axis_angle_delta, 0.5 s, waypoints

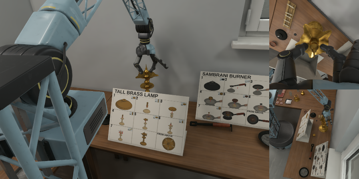R 833 -116 282, -1 0 -100, 46 -89 0, 39, tips 0 -32 176, 30 124 157, 0 30 178, -30 124 157. Camera -279 -336 805, 83 23 -50, 22 -97 -7

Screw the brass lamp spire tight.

position: 0.0 0.0 0.0; rotation: 0.01 0.00 1.00 58.0; gripper: 4.0; thumb: 0.0 0.0 0.0; index: 0.0 -0.1 0.1; middle: 0.0 0.0 0.0; ring: 0.0 0.0 0.0
